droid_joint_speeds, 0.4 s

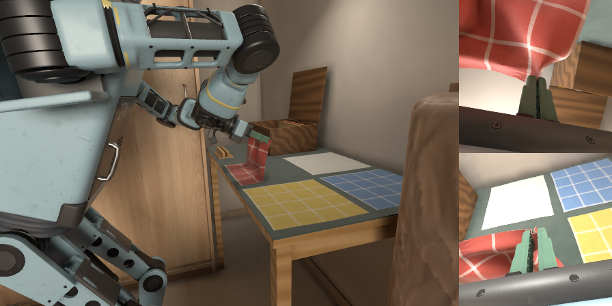R joints 119 -6 -119 103 -149 91 -55, 514 71 915, 88 -1 -47, 0 -100 0, 8. L joints 63 51 -63 133 -2 -78 74, 516 210 913, 88 -1 -47, 0 100 -1, 2. Torso joints 423. Base. Camera 218 -676 1073, 22 94 -24, 97 -24 -6

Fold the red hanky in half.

[0.00, 0.02, -0.01, -0.14, -0.01, -0.14, -0.07, 0.96, 0.06, -0.06, 0.02, -0.16, 0.06, 0.07, -0.03, 1.00, 0.002, -0.053, 0.000, -0.003]
